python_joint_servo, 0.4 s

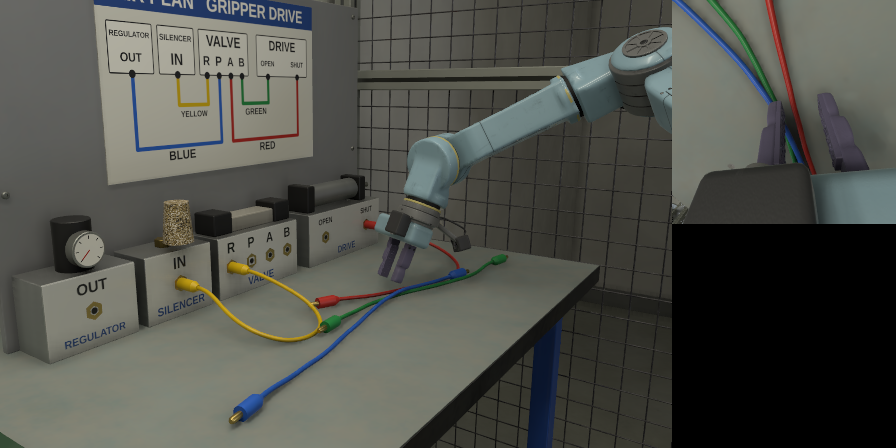R joints 55 64 59 91 -52 54 -73, 621 -144 34, 17 37 -91, 91 -42 0, 28. Torso joints 536. Base. Camera 140 681 324, 58 -79 -21, -81 -59 0
arm.servo_j([0.960, 1.121, 1.024, 1.581, -0.907, 0.947, -1.268])
arm.gripper.move(0.028)
torso.move(0.536)
base.move(0.000, 0.000, 0.000)

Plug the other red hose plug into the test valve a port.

arm.servo_j([0.860, 1.080, 1.038, 1.590, -0.892, 0.928, -1.211])
